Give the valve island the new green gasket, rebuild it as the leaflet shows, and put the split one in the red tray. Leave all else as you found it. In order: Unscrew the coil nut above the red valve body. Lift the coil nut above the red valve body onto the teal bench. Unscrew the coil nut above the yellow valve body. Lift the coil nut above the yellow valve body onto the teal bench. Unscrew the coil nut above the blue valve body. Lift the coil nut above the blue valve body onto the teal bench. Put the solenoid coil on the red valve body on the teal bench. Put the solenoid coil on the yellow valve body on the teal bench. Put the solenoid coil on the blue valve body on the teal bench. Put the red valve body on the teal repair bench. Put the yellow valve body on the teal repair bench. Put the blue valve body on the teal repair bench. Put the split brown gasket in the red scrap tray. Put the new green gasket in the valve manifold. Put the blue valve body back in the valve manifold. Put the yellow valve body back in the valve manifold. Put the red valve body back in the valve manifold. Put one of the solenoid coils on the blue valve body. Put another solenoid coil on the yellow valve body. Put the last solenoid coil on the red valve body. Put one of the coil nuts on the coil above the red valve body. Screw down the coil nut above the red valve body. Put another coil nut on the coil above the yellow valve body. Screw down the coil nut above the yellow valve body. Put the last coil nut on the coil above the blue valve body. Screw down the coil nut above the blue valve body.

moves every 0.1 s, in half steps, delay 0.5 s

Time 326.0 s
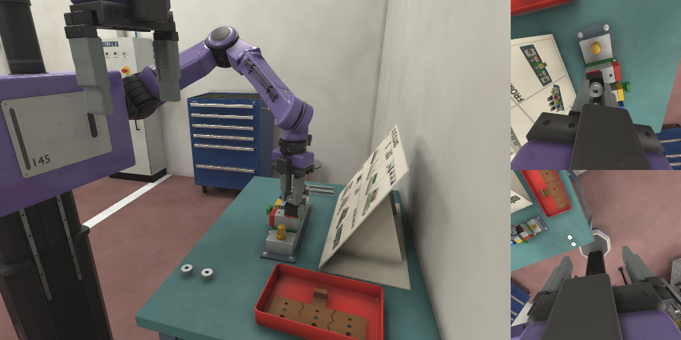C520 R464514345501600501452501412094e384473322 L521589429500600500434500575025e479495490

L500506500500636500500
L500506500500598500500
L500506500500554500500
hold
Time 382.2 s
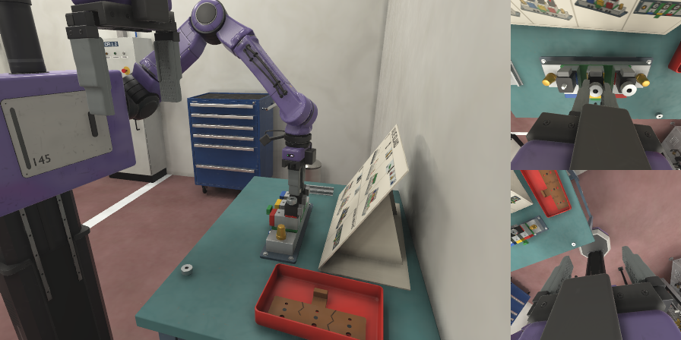C520 R464515345501600501452501412094e384473322 L526589443501600499435500424024e472482482

L496500503500642500500
L496498503500642500500
L497498501500642500500e506546538
L497498501500642500500
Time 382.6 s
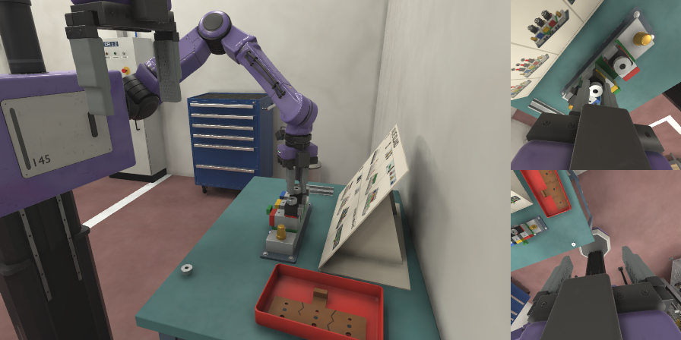C520 R464515345501600501452501412094e384473322 L526589443500600500401500486024e474487489

L497498501500642500500
L499498502500642500500
L499498502500644500500
L499498502500644500500e503538523
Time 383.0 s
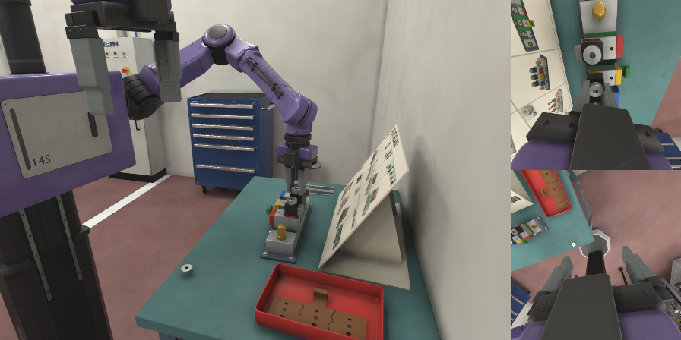C520 R464515345501600501452501412094e384473322 L526589443500600500423500563024e475494497

L497498501500644500500
L497498501500634500500
L497498501500596500500
L497498501500554500500
